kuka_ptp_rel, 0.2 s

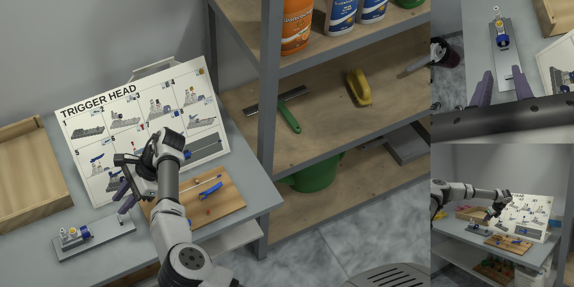R joints -66 108 107 75 107 96 -114, 721 456 116, -21 64 -74, 95 32 1, 32. Torso joints 554. Base. Camera -91 262 1422, 59 -4 -80, -12 -99 -4

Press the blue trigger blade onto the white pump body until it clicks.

PTP_REL {A1 2.14, A2 -0.41, A3 -1.25, A4 3.06, A5 -2.05, A6 2.46, A7 -5.01}
